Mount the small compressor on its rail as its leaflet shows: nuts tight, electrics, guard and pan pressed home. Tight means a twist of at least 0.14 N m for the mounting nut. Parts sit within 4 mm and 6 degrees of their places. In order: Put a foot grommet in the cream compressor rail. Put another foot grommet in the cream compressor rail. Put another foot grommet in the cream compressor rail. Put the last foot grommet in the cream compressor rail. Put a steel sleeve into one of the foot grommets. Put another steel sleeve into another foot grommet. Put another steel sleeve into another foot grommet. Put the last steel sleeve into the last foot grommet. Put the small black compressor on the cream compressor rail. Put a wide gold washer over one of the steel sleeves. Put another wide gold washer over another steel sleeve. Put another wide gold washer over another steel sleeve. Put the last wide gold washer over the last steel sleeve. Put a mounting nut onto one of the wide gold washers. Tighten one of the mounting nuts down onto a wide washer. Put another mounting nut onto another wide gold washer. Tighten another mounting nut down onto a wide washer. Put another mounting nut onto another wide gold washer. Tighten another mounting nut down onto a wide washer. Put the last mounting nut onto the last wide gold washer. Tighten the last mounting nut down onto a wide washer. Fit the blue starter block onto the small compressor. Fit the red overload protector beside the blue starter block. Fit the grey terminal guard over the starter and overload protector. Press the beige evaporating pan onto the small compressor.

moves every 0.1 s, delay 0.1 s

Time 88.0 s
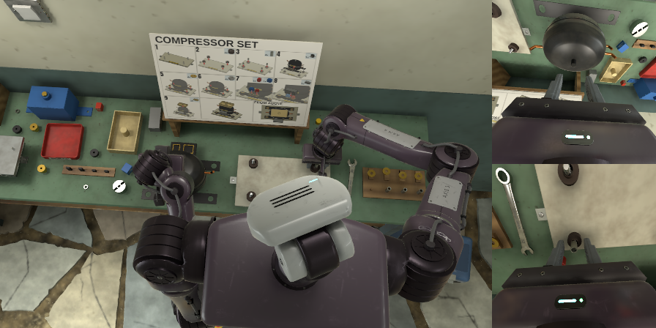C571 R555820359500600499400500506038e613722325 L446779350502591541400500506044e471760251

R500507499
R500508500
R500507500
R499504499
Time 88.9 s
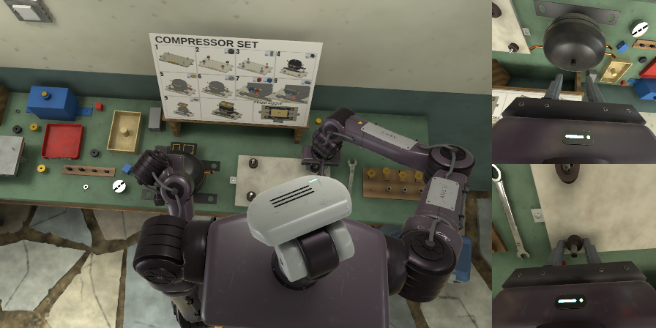C571 R555825359500600499400500505038e612724324 L446779350502591540400500506044e471760251

R500499499500500500508
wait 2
R500499499501500500497
hold
R500500499
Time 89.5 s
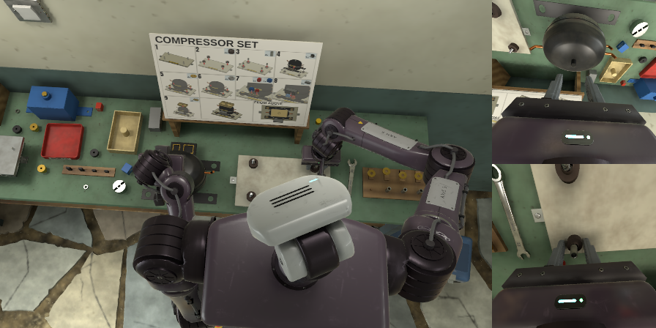C571 R555824359500600500400500505036e612724324 L446779350502591540400500506044e471760251

R500500499500500500497
hold
R500499499500500500497
hold
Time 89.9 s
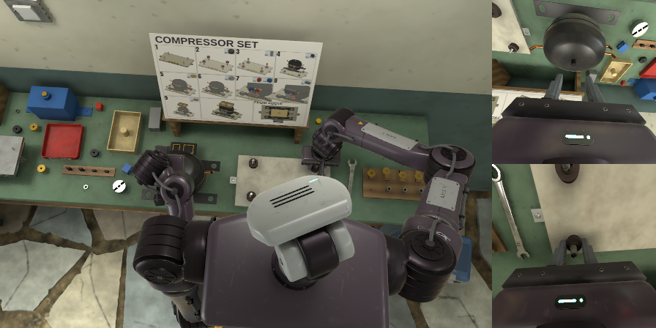C571 R555825359500600500400500505029e612724324 L446779350502591540400500506044e471760251

hold
hold
hold
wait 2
R500500499
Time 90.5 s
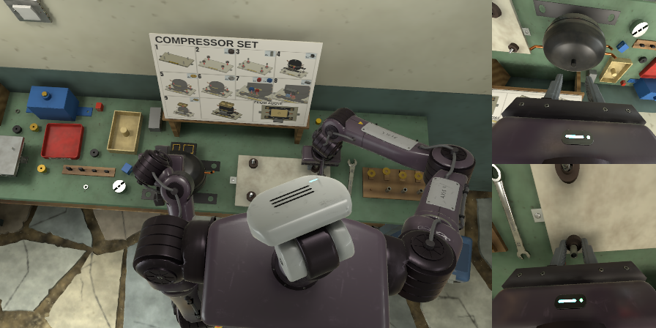C571 R555824360500600500400500505028e612724324 L446779350502591540400500506044e471760251

hold
hold
R501499499
hold
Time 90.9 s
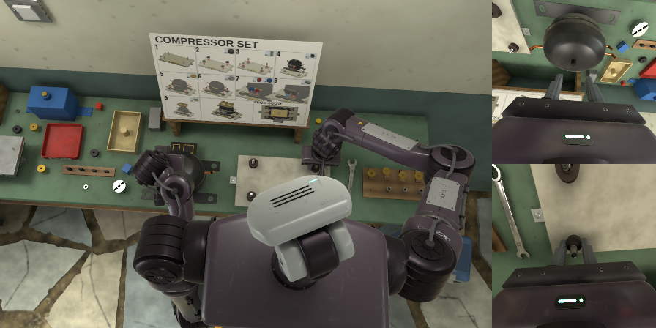C571 R555825360500600500400500505028e612724324 L446779350502591540400500506044e471760251

hold
hold
hold
hold
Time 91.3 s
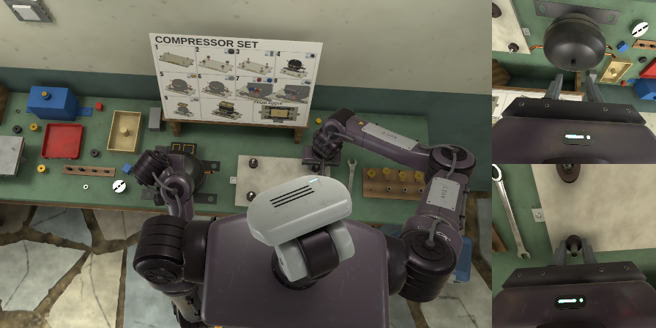C571 R555825360500600500400500505028e612724324 L446779350502591540400500506044e471760251

R500499500
hold
hold
hold
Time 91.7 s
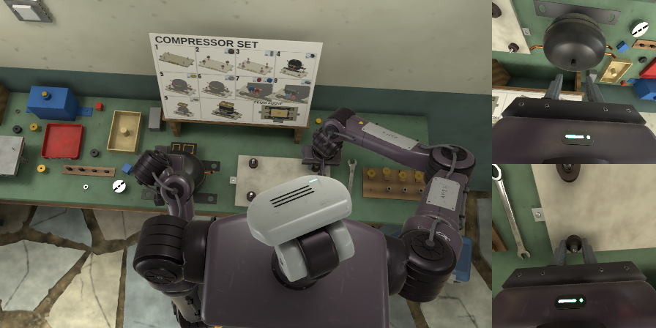C571 R555824360500600500400500505028e612723324 L446779350502591540400500506044e471760251

hold
R500500499500500500509
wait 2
R500499499
hold
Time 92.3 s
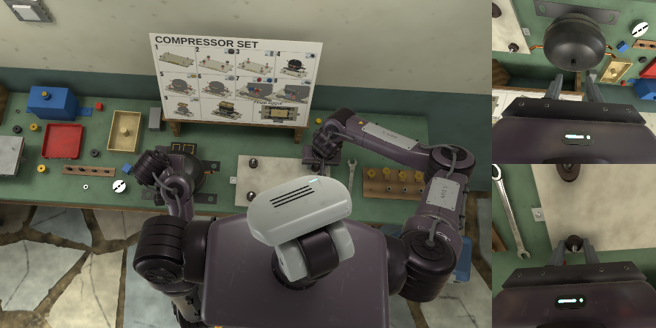C571 R555825360500600500400500505037e612724324 L446779350502591540400500506044e471760251

hold
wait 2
R500492499
R501483499e504490503
R503475499
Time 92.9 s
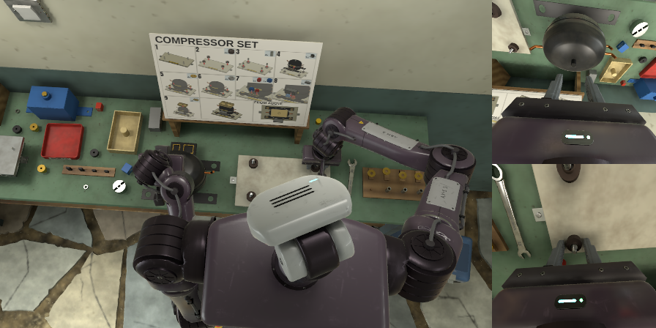C571 R555822360500600500400500506037e613721325 L446779350502591540400500506044e471760251

R507472497
R518480493
R529491489500500500497
R535497487500500500508
